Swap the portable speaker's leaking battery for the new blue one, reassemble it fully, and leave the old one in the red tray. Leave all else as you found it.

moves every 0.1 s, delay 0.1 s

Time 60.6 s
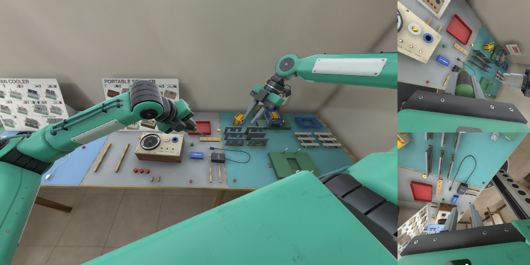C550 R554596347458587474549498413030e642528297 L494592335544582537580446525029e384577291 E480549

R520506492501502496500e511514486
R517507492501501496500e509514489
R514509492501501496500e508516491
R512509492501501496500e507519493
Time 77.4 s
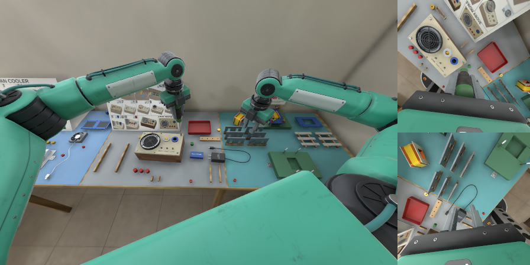C550 R555609346500600500564500423030e640561308 L479600360500600501571500571029e403550303 E480549

L499501498501445499500e500498500
L499495499500466500500
L499490499500493500500
L500490499500523500500
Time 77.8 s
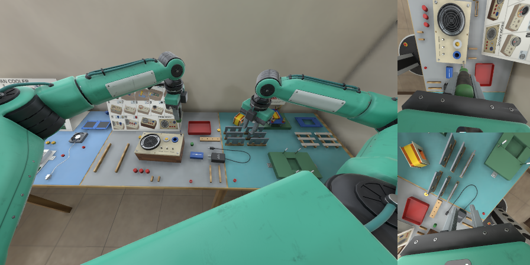C550 R555610345500600500564500423030e640561308 L478599360499600500519500598029e403548303 E480549

L499495498500546500500
L499498498500556500500e500502500
L500499499499557500500
L500499499499557500500
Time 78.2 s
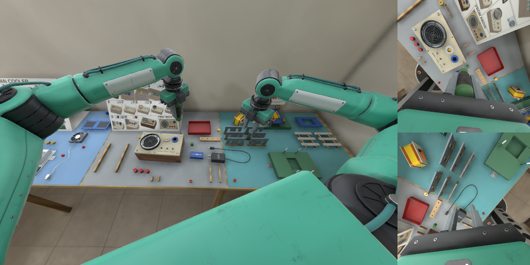C550 R555609345500600500564500423030e640561308 L479597360500600501581500559029e403549303 E480549

L500499499500558500500e503502502
L500499498500557500500
L500498498500557501500
L500499498500558501500
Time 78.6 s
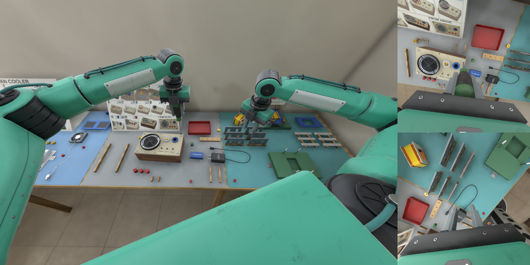C550 R555609345500600500564500423030e640561308 L479598360501600500599499488029e403550303 E480549

L500499498499557500500e501501500
L500499498499558500500
L499498498500557501500
L499499498500558501500
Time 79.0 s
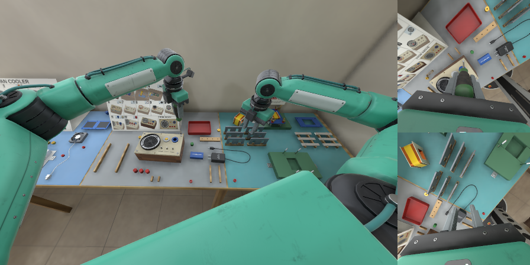C550 R555609345500600500564500423030e640561308 L479598359501600500556499417029e404551303 E480549

L500499498500558500500e502502501
L499499498499557500500
L499499498499558500500e501500500
L499499498500558500500
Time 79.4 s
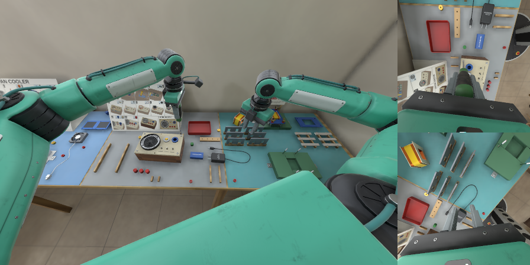C550 R555610345500600500564500423030e640561308 L479598359500600499473499404029e404552303 E480549

L499499498500557500500
L499499499500557500500e502502501
L499500499500557500500
L499500499500557500500
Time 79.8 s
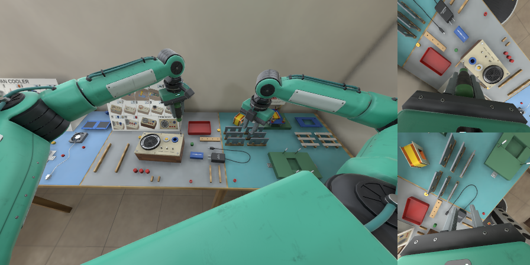C550 R555609345500600500564500423030e640561308 L479598359500600500409500458029e404552303 E480549

L499500498500554501500e502501501
L499499498500534500500
L499499498500512500500
hold
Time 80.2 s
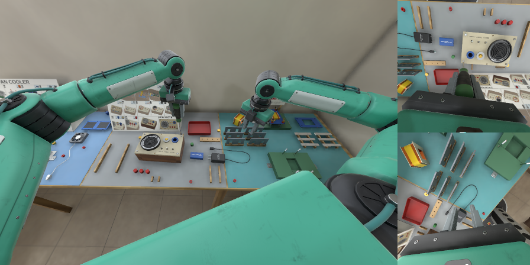C550 R555610345500600500564500423030e640561308 L478599359499600500402499519029e404553303 E480549

L499499499500500500500
hold
hold
L500500498
L500501498
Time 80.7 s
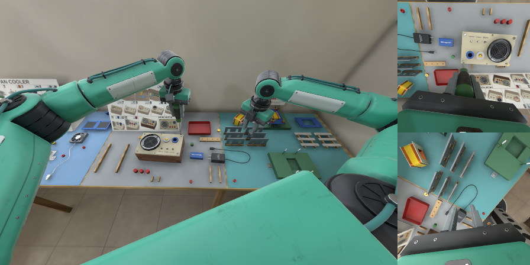C550 R555610345500600500564500423030e640561308 L478599359499600500402499519029e403553303 E480549

L499504499
L499507499500496500500
L499505499500476500500
L500502498500455500500e503499501
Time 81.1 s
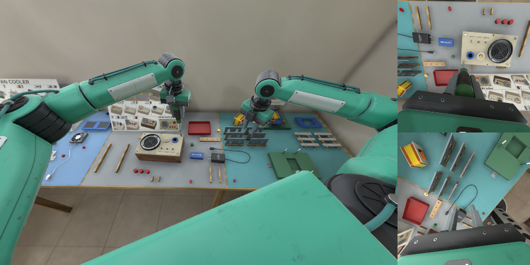C550 R555610345500600500564500423030e640561308 L478601359499600500401499513029e404555303 E480549

L500502498500444500500
L500502498500442500500
L500502499500442499500e500501500
L500502499500441499500
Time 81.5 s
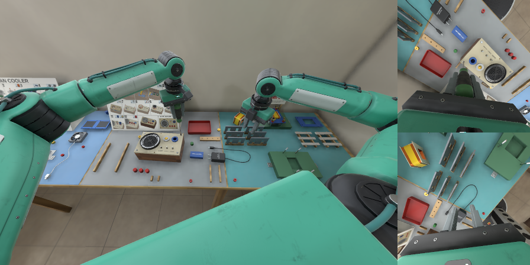C550 R555609345500600500564500423030e640560308 L479599359500600500416499445029e404553303 E480549

L500502499500441500500
L500502499500441500500e501501500
L500502499500442500500
L500502499501441499500
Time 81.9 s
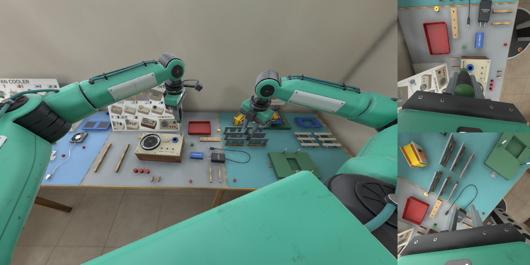C550 R555609345500600500564500423030e640561308 L479600360500600500498500400029e404553303 E480549

L499502499501441499500e501502501
L499502499501442499500
L499502499500442499500
L499502499500441500500e501499500
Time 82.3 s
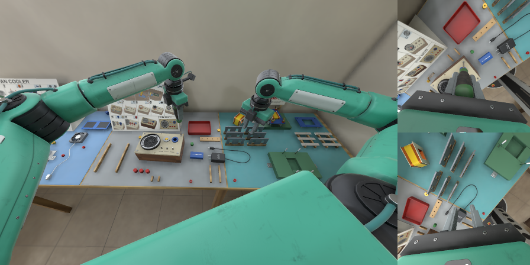C550 R555610346500600500564500423030e640561308 L479600360501600500567500426029e403553303 E480549

L499502499500441500500
L499502499501442500500
L499502499501441500500e502501501
L499502499501441499500
